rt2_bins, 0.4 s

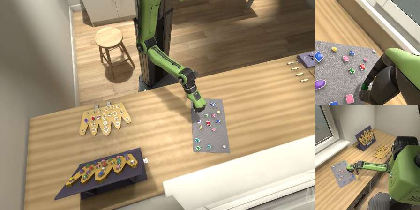R 491 -248 55, 16 -8 -98, 98 -11 17, 5, tips 16 33 124, 16 60 125, 6 45 62, -10 43 56. Base. Camera 579 -661 882, -29 30 -91, 71 71 0

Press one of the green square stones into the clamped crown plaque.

0 93 74 132 131 104 120 255 128 128 128 128 128 128 128 128 128 128 128 128 128 128 128
